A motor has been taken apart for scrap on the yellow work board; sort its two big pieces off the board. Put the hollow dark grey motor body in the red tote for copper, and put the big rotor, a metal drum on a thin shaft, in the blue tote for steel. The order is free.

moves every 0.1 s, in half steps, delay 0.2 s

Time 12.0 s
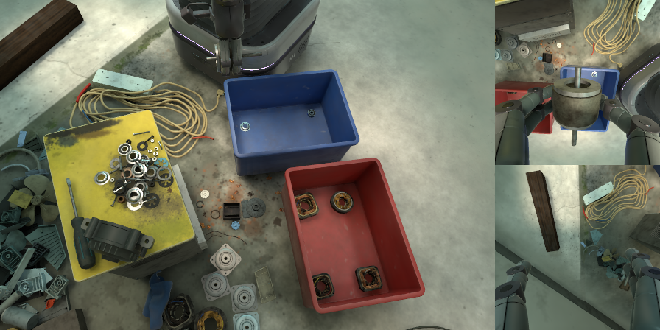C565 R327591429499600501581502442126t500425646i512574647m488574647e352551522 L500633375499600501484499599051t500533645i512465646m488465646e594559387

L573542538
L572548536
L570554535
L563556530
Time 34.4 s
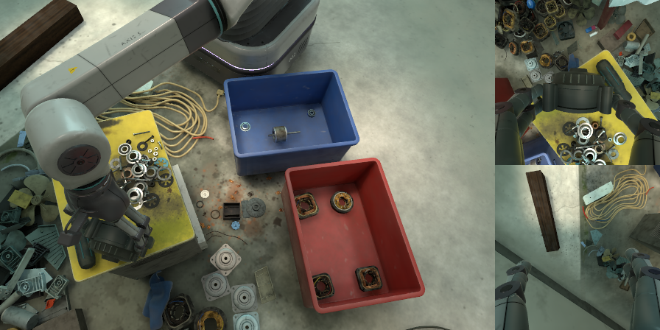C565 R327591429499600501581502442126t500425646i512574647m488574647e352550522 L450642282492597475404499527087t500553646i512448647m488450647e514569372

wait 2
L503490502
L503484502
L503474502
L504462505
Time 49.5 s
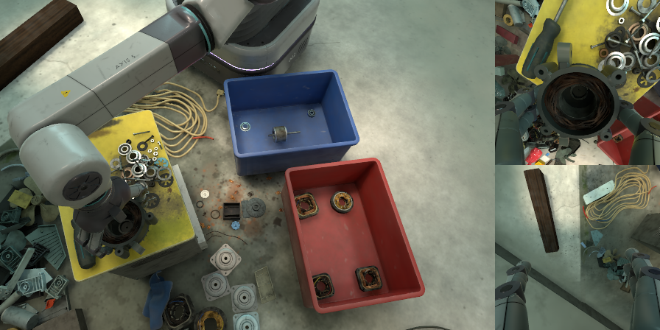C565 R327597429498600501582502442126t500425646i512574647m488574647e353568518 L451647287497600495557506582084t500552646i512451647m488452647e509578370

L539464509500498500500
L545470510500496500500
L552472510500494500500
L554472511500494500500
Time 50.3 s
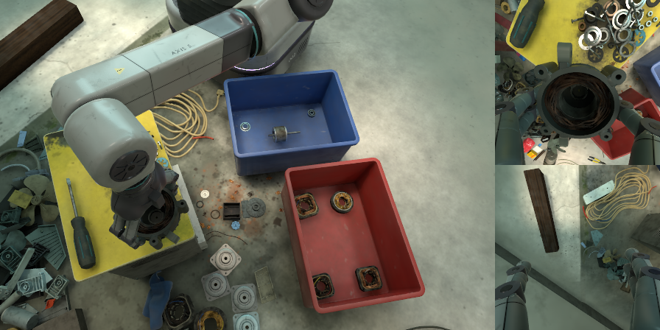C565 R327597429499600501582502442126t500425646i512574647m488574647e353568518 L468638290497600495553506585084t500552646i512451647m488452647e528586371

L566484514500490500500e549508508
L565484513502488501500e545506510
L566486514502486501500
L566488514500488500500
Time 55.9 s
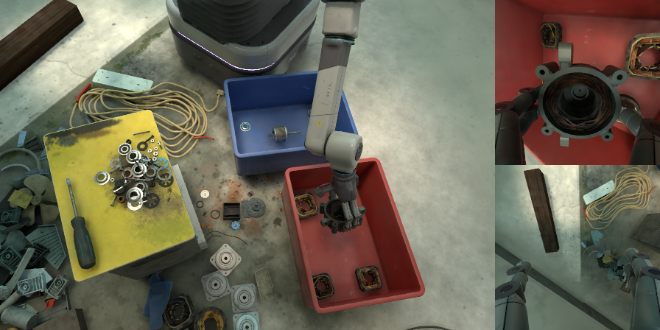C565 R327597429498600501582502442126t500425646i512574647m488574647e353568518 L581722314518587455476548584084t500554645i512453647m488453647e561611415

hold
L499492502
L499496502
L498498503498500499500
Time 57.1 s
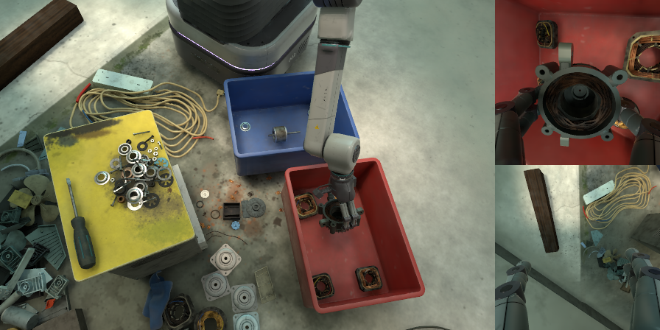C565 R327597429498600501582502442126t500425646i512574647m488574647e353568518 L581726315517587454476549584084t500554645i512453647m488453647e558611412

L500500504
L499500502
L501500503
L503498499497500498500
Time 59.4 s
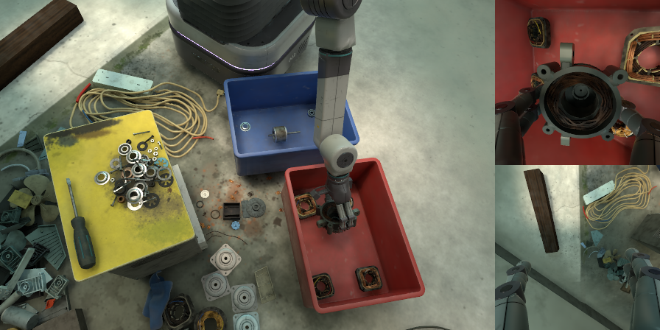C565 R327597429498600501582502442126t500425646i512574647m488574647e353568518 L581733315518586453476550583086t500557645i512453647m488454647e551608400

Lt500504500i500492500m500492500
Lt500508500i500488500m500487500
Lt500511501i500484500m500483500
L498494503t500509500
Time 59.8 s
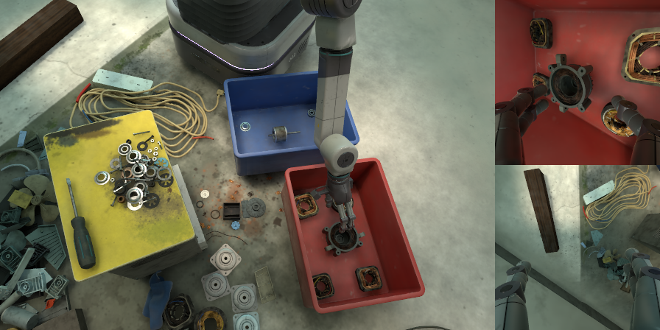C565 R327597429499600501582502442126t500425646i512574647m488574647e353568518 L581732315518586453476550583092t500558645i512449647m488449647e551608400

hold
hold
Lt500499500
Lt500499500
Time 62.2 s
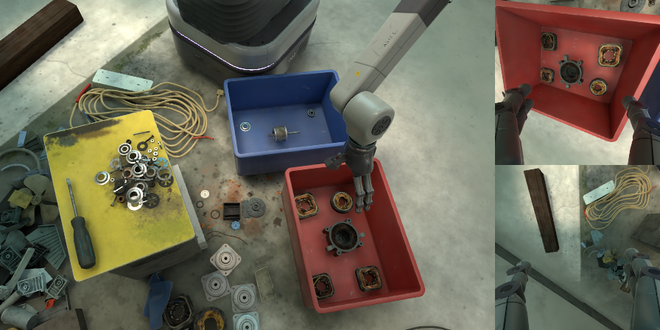C565 R327597429498600501582502442126t500425646i512574647m488574647e353568518 L576687324510596474473528592126t500572645i512429647m488429647e606569406

L479418516513500505500t500502500i500498500m500498500
L477420515511500504500
L477422515511500504500
L479432516510500503500
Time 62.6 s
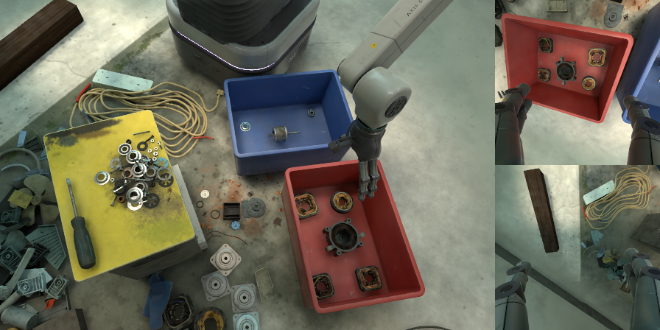C565 R327597429498600501582502442126t500425646i512574647m488574647e353568518 L572670328506598483472518594126t500574645i512427647m488427647e611554404

L483448513508500502500
L488464509506500501500
L492480505
hold
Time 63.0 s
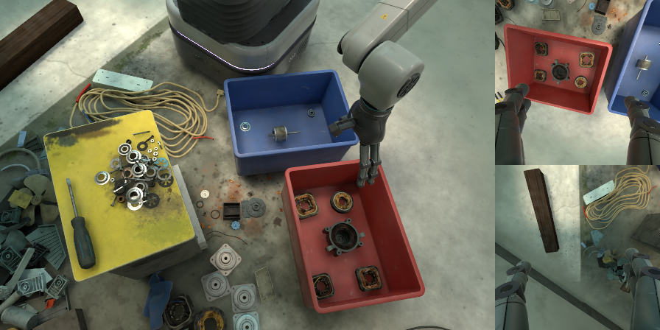C565 R327597429498600501582502442126t500425646i512574647m488574647e353568518 L568656332504599490472511595126t500575645i512426647m488426646e613553410

L500494500
hold
hold
hold
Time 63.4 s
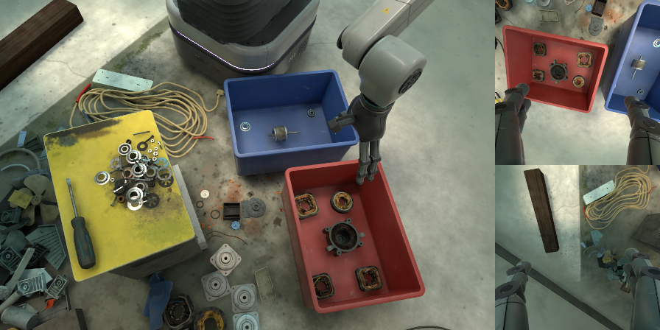C565 R327597429498600501582502442126t500425646i512574647m488574647e353568518 L567654332503600491472509595126t500575645i512426647m488426646e613553410

hold
L498496499
hold
hold
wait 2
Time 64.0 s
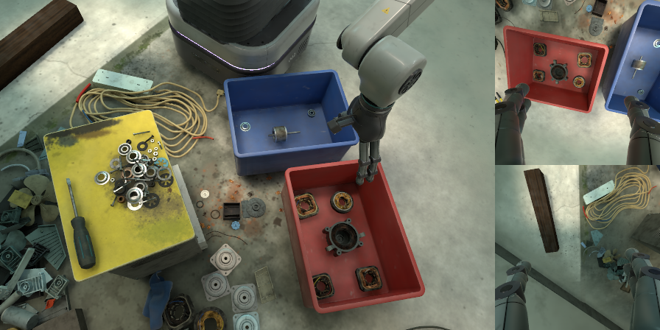C565 R327597429498600501582502442126t500425646i512574647m488574647e353568518 L566654332503600491472509595126t500575645i512426647m488426646e613553410

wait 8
L499498502
hold
hold
hold
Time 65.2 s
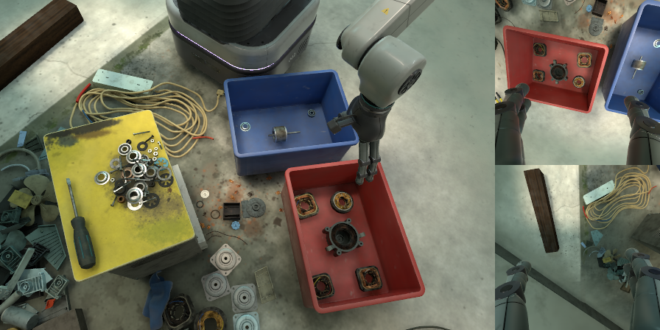C565 R327597429498600501582502442126t500425646i512574647m488574647e353568518 L566654332503600491472509595126t500575645i512426647m488426646e613553410

done
